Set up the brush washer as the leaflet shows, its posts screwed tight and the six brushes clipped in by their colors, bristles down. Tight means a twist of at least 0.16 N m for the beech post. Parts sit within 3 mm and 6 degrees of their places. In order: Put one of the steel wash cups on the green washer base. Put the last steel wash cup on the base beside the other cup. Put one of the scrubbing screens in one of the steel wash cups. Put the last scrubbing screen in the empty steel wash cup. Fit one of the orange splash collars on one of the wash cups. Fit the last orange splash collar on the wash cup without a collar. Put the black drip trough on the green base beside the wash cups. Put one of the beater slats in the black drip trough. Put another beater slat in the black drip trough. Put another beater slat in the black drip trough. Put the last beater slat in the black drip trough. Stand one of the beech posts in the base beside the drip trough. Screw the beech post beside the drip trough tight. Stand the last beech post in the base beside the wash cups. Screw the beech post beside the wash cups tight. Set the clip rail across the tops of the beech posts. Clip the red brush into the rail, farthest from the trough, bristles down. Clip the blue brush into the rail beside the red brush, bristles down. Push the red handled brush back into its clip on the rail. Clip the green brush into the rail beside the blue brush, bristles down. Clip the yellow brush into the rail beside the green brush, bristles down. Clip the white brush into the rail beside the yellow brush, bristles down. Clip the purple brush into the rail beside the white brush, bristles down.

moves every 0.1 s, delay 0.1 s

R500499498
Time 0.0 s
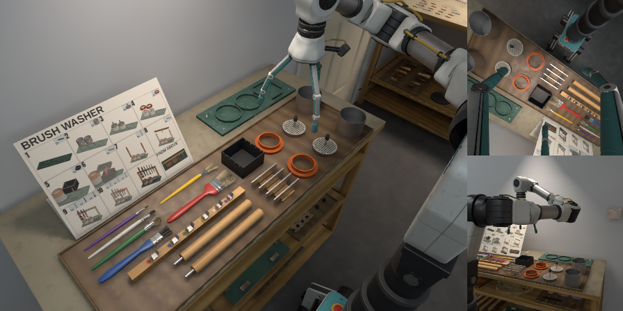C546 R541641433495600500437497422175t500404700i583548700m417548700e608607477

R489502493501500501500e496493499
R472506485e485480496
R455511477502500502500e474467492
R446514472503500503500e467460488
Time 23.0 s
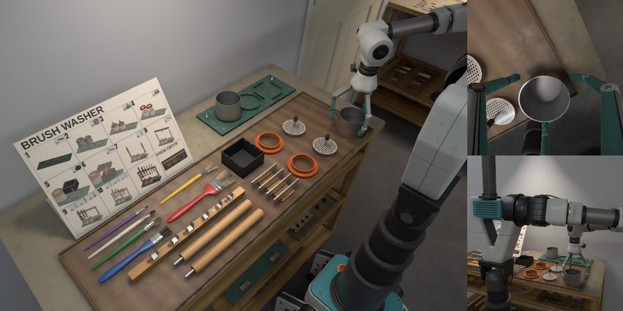C546 R607701487502600495597497474122t500433699i559534700m442534700e692610506

R499499498t500507501i495498500m504498500
Rt500512501i491495500m509495500
Rt500512500i490494500m510494500
Rt500511500i490494500m510494500
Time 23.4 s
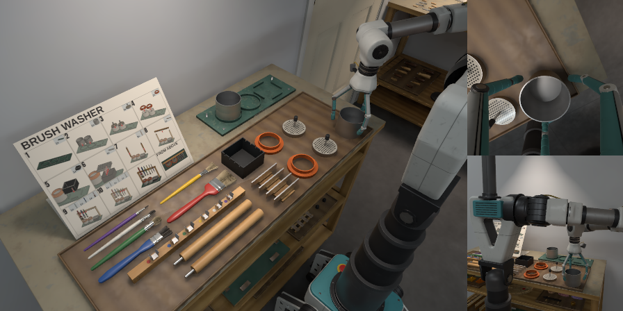C546 R607701487502600495597497474107t500442700i552530700m448530700e692610506

Rt500510500i490494500m510494500
Rt500505500i496498500m504498500
Rt500499500i496498500m499500500
Rt500507499i491495499m509494499
Rt500515498i482489498m519488498
Rt500522497i475485496m528484496
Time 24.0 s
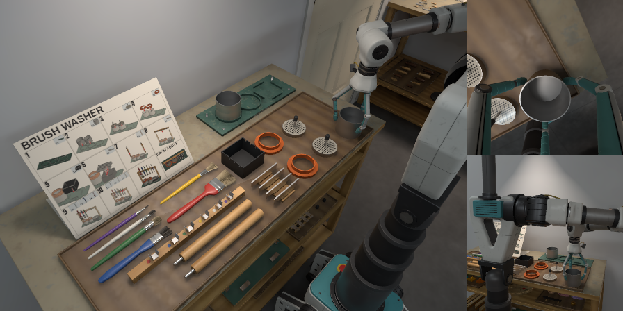C546 R607701487502600495597497474090t500449700i543525700m454527700e692610506

Rt500521497
hold
Ri475486495m526483495
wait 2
R499489499
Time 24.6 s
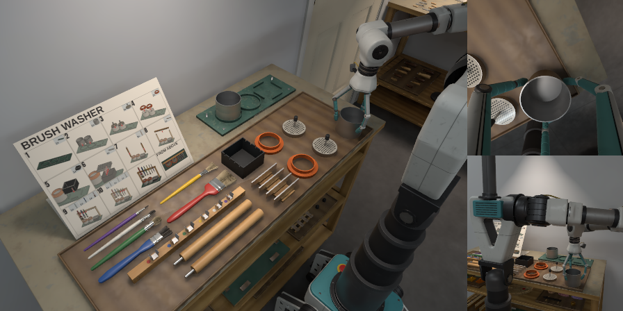C546 R607701487502600495597497474087t500451699i542525699m455527699e692610506

R499478499
R498461499
R496451500
R487451503
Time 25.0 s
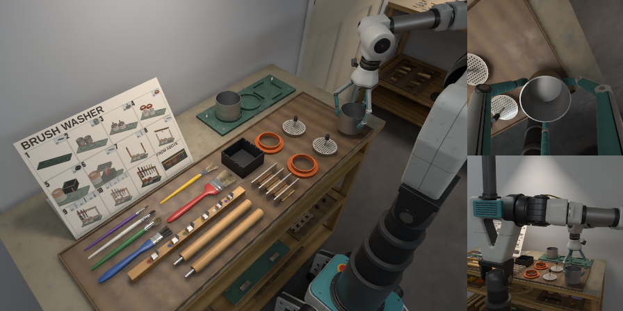C546 R606694487502600495597497474087t500451699i542525699m455527699e692608506

R476461508e482490510
R462476514
R452488520
R445495523
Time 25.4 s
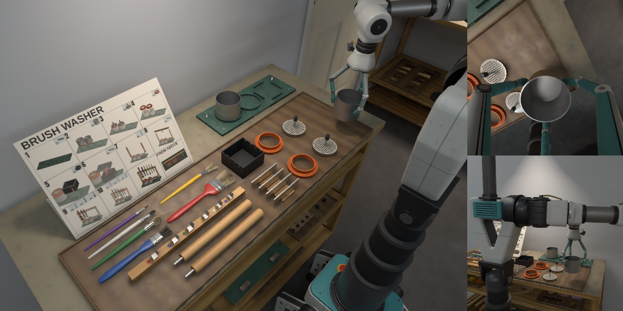C546 R599683491502600495597497474087t500451699i542525699m455527699e687605509

R442498523
R441499523m525482496
R442500523
R443502523
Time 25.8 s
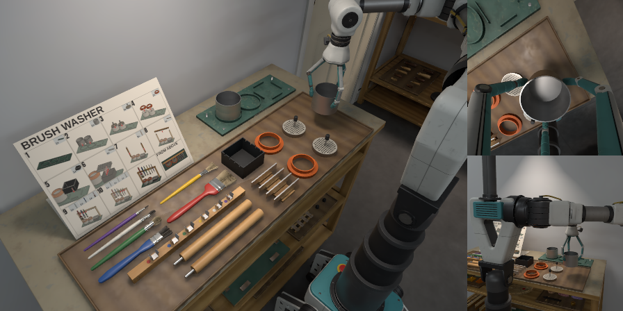C546 R580682498503600495597496474087t500451699i542525699m455526699e670606514

R444504523
R443504524e450502503
R443503525
R442501525
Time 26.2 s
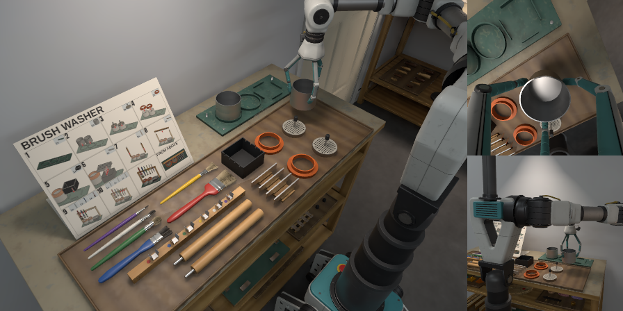C546 R562684506503600495597496474087t500451699i542525699m455526699e652607517

R442501523
R441500523
R441500523
R443503522
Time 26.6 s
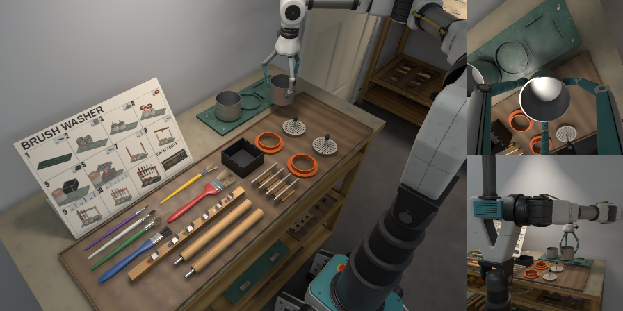C546 R543685514503600495597496474087t500451699i542525699m455526699e634608515

R446509520
R448518518
R451526515
R458527512
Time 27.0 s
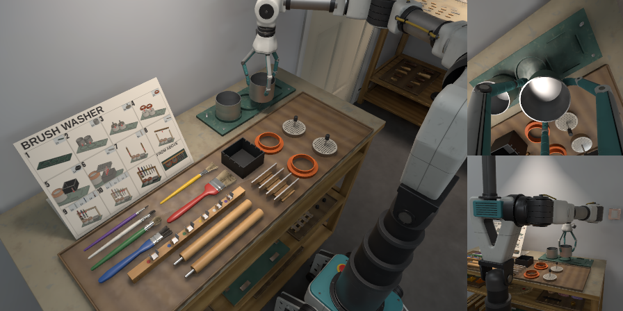C546 R525689521503600495597496474087t500451699i542525699m455526699e615609510

R468523509
R481514505
hold
hold
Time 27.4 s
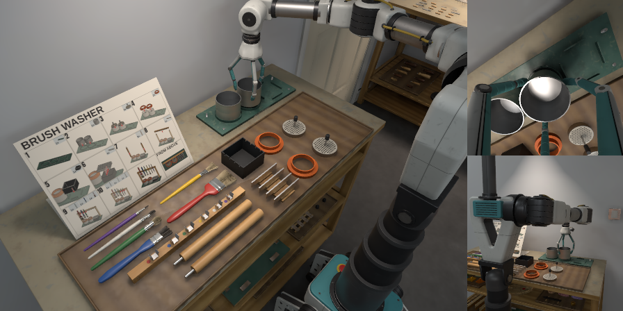C546 R515696524503600495597496474087t500451699i542525699m455526699e602613504

R500499499
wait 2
R500498499
R501498502
hold
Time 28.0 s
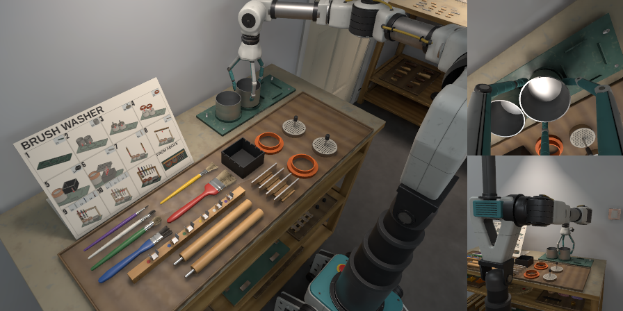C546 R515697524502600495597497474087t500451699i542525699m455526699e601614503

R501499501
R501501500500501500500
R502503499
R502504499
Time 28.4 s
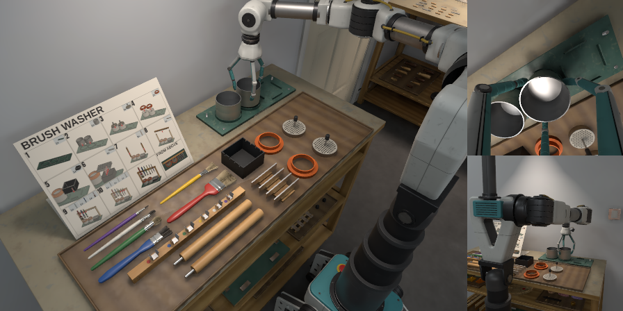C546 R515697525502600495597497474087t500451699i542525699m455526699e601614503

R501504499
R500504500t499519498i477485496
R500505500
R500504499
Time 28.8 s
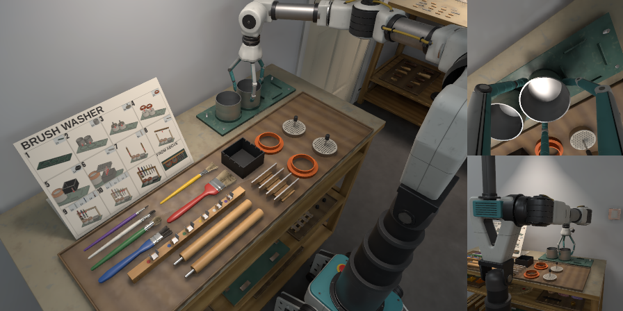C546 R515698525502600495596497474087t500451699i541525699m454526700e601615503

R500503499
R500502499t499519498i478484496m527484496
R500502499
R500498499
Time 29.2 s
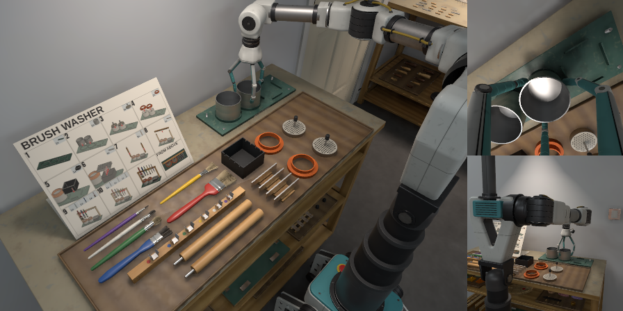C546 R515700525502600495596497474087t500452699i541525699m454526699e601615503

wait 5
R500499499t499511499i488491498m515491498
Rt500501500i499499500m501499500
Rt500499500i501500500m499500500
Rt500498500i501500500m499500500
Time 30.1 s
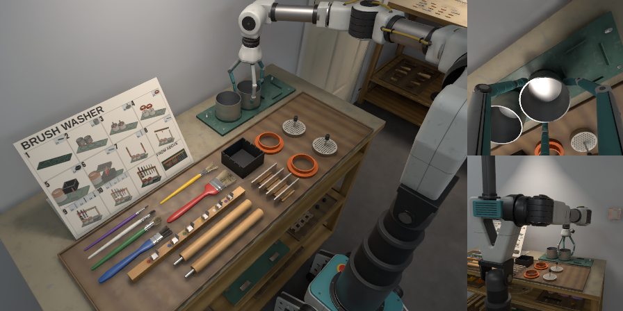C546 R515700525502600495596497473090t500450699i542526699m452527699e601615503

Rt500498500i502500500m499500500
Rt500497500i502501500m499501500
Rt500492500i508504500m494504500
Rt500489500i510506500m491506500
Ri508504500m493504500
Ri504502500m499501500
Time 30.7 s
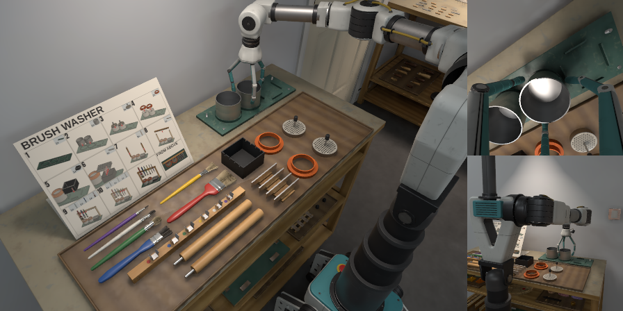C546 R515700525502600495596497474106t500441699i550529699m446531700e601615503

Rm503498500
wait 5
R501498498
hold
hold
hold
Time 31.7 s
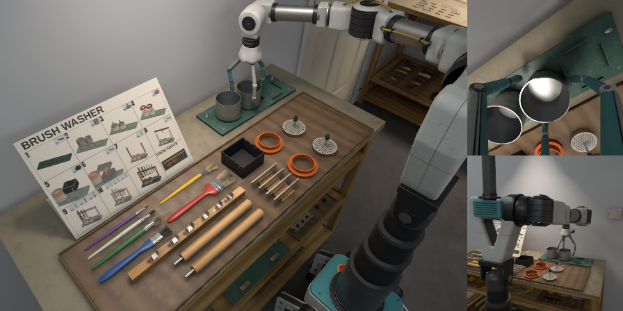C546 R515700525502600495596497474111t500438699i553531699m446531700e601615503

R501489498
R500479497
R501464497
R503456495t500504500i497498500m502499500
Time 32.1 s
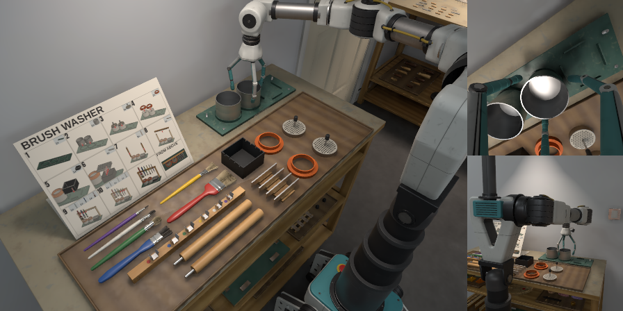C546 R515696525502600495596497473111t500438699i553531699m446531700e602614504

R512459488t500509500i493495500m507496500
R522469478t500513500i489494500m510494500
R534481469t500513500i489494500m510494500
R541489463t500512500i489494500m510494500
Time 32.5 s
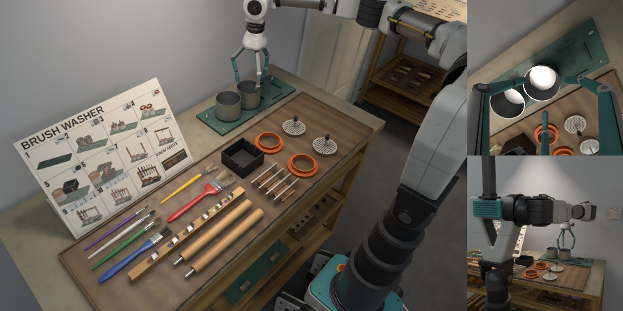C546 R519685521502600496596497474091t500449699i545526699m454527699e606608507

R545495458t500512500i490494500m510494500
R546499455t500512500i490494500m510494500
R546502453t500512500i490494500m510494500
R545503453t500511500i490494500m510494500
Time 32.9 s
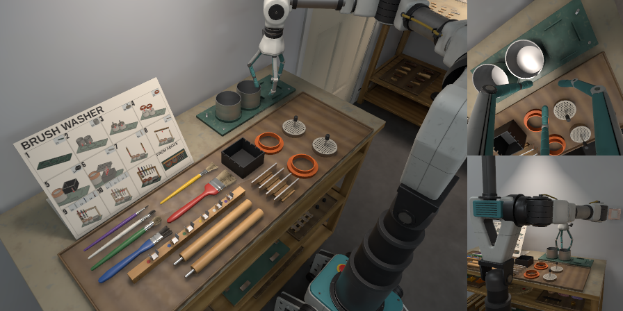C546 R533683509501600496596498474061t500465699i532519699m466519700e621608513

R544504454499499499500t500504500i491495500m510494500
R542505455t500504500i496498500m505498500
R541507457t500500501i500499500m501500500
R537509461t500506499i494496498m506497498
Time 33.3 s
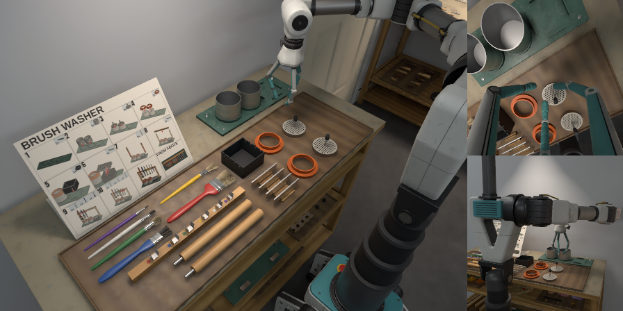C546 R547685495502600496597498474041t500473699i523514699m476514700e634609515

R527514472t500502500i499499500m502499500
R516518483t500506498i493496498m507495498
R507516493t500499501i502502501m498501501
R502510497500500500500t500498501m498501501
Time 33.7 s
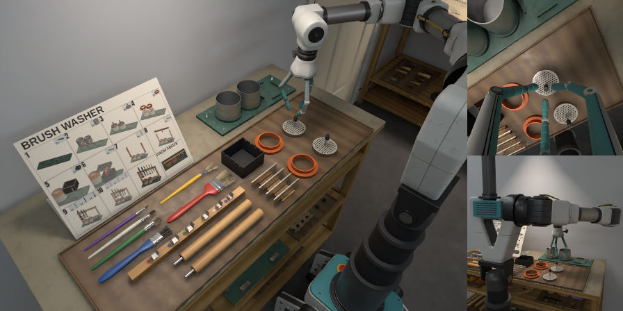C546 R556690486502600496597497474031t500478698i519510698m481511698e640611516

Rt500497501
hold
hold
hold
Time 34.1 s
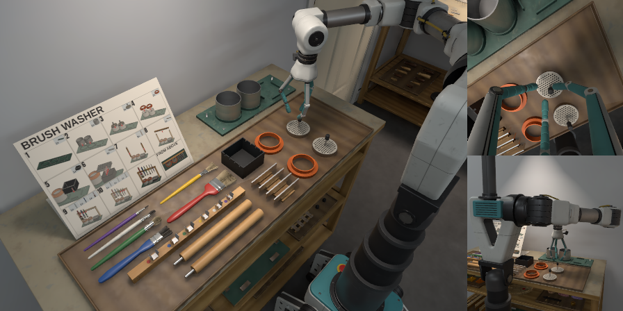C546 R556691486502600496597497474037t500475700i522513699m478513700e641612516

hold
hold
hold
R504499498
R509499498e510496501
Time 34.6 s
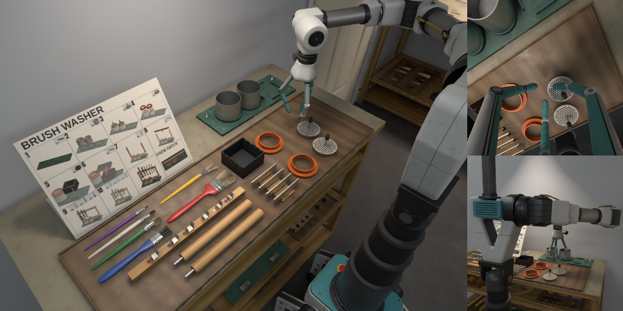C546 R556691486502600496597497474037t500475699i522513699m478513700e641612516

R515499497
R519499496
R520501494
R519503494
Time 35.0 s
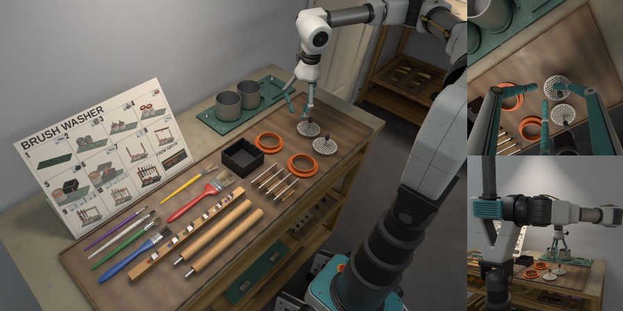C546 R560691486502600496597497474037t500475699i522513699m478513700e644611516

R515509495
R509514497
R504516498
R501514498
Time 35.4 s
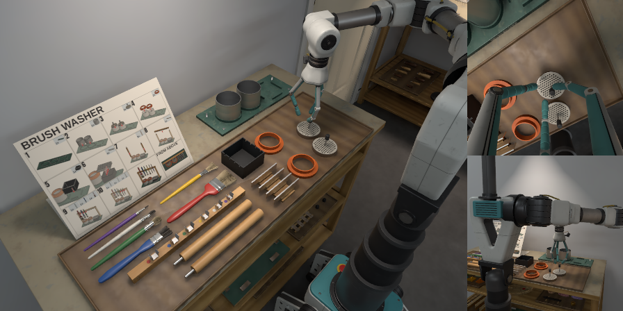C546 R565694485502600496597497474037t500475699i522513699m478513700e649612516

hold
R500503498
hold
hold
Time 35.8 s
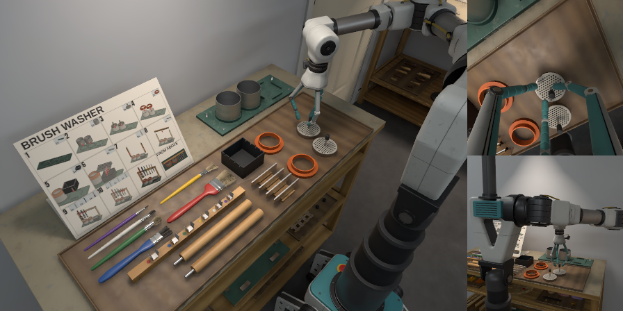C546 R566698485502600496597497474037t500475699i522513699m478513700e649614516

hold
Rt500505500i496498500m505497500
hold
Rt500505500i496497500m505497500
Rt500505500i497497500m505497500
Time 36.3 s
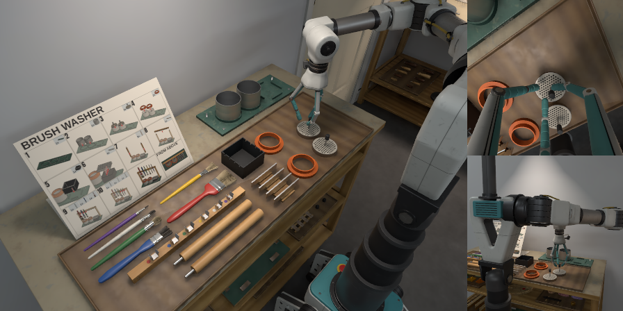C546 R566698485502600496597497474029t500479699i518511699m482510700e649614516

Rt500505500i497498500m505497500
Rt500505500i496498500m505497500
Rt500505500i496498500m505497500
Rt500505500i496498500m505497500
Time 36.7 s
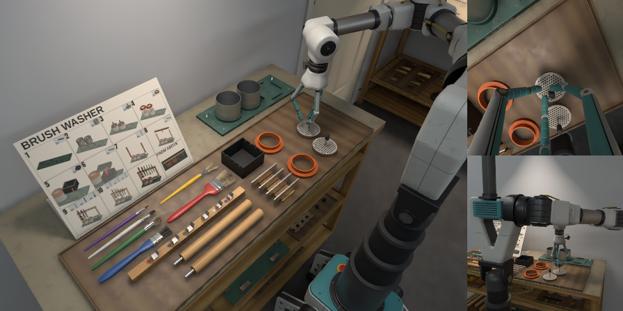C546 R566698485502600496597497474017t500485699i514508699m488507700e649614516

Rt500505500i496498500m505497500
Rt500505500i496498500m505497500
Rt500505500i496498500m505497500
Rt500505500i496498500m504498500
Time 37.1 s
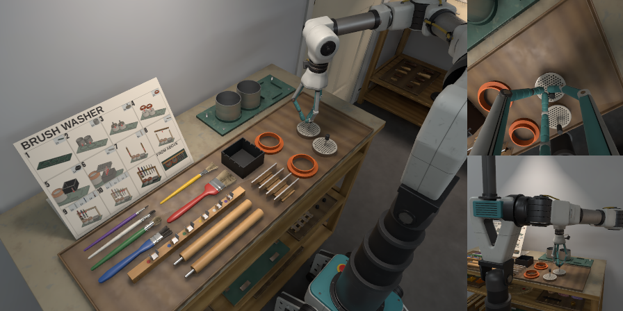C546 R566698485502600496597497474004t500492699i510506699m494503700e649614516

Rt500505500i496498500
Ri496498500
Ri496498500
Ri495497500
Rt500507497i493496497m509494496
Rt500514494i485491493m517489492
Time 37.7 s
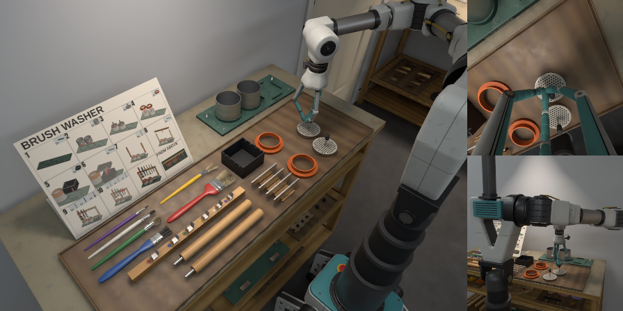C546 R566698485502600496597497474000t500495700i506503701m495504701e649614516

Rt500520491i478487488m524485487
Rt500521491i476486487m526484486
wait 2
Rt500517493i480488489m522485488
Rt500502497i494496495m506494494
Rt500486500i509505499m489504499
Rt500480501i515509501m483508500
Ri514509502
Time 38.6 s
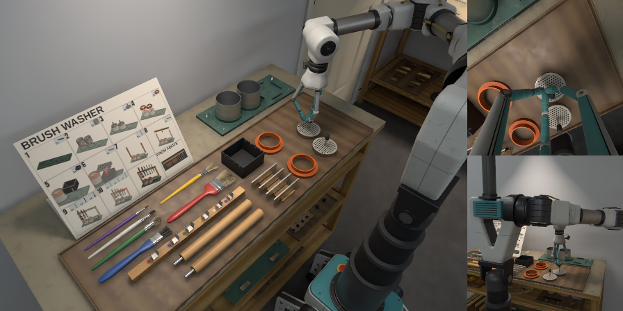C546 R566698485502600496597497474006t500489698i508504698m492504698e649614516

hold
hold
hold
R502499498
R506500498
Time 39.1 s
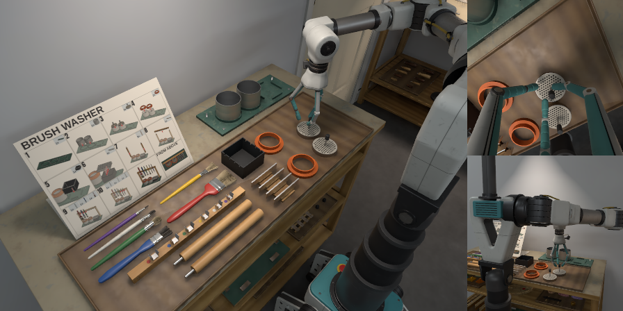C546 R566698485502600496597497474034t500476700i520512700m480512700e649614516

R509500497
R512500496
R510500496
hold
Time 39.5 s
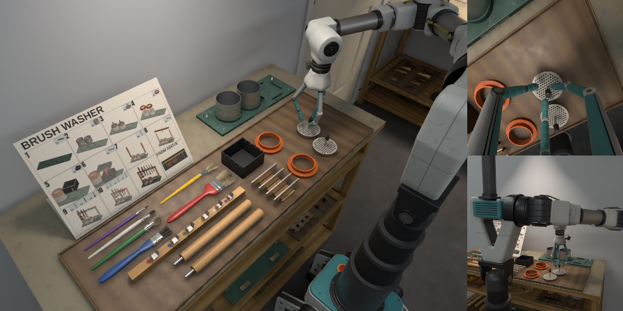C546 R568698484502600496597497474034t500476700i520512700m480512700e651614516

hold
R501499498
hold
hold
hold
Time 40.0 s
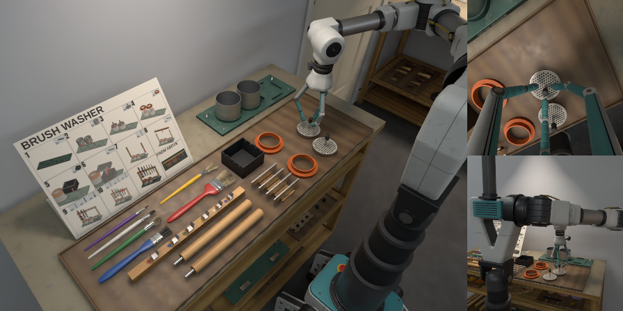C546 R570698484502600496597497474034t500476700i520512700m480512700e653614516

hold
Rt500507500i495497500m505497500
Rt500512500i490494500m510494500
Rt500512500i490494500m510494500
Rt500505498i494497498m506496498
